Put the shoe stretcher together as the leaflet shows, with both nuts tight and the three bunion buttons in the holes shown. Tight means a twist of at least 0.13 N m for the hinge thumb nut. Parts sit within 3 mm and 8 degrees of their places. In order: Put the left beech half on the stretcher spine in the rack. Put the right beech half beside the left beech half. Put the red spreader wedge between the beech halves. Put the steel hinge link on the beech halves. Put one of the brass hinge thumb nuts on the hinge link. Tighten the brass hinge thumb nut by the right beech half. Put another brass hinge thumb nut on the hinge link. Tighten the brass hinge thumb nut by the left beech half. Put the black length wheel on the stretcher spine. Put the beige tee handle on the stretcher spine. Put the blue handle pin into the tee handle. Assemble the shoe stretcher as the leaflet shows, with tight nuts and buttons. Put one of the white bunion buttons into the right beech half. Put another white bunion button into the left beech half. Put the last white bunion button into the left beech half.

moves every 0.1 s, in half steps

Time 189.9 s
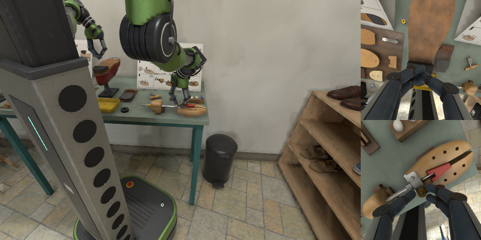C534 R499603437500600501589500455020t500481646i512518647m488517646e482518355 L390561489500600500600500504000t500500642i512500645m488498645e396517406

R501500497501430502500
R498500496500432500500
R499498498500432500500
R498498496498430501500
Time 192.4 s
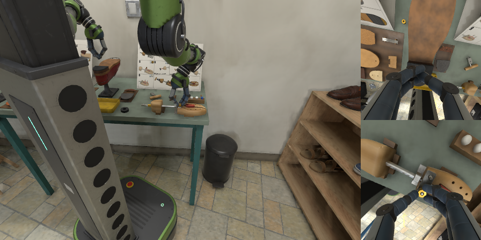C534 R499603436498600500587502549008t500487645i512512646m488512646e488518369 L390561489500600500600500504000t500500642i512500645m488498645e396517406

R500498500502528499500
R500498500502544499500
R499500498500554500500
R499500498500556500500
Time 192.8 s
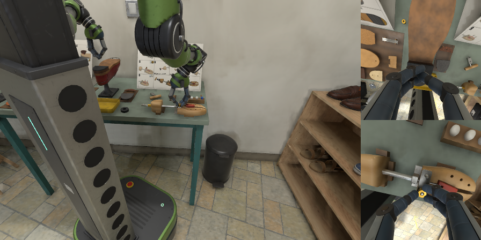C534 R499603437499600500597501524008t500487645i512511646m488512646e487518366 L390561489500600500600500504000t500500642i512500645m488498645e396517406

R500498500500556500500
R500498500500556500500t500507497i500495498m500496498
R500500500500556500500
R502500499502556499500
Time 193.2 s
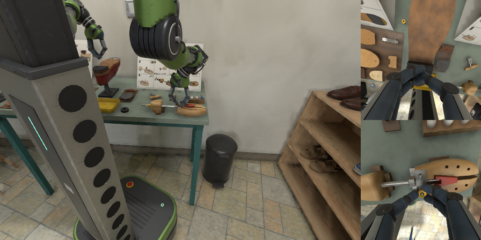C534 R499603437499600500599501489008t500487645i512511646m488513646e485518361 L390561489500600500600500504000t500500642i512500645m488498645e396517406

R502500499502556499500
R502500499502556499500t500506498i500496499m500496499
R499500498500556500500t500505498
R499498498500554500500i500497499
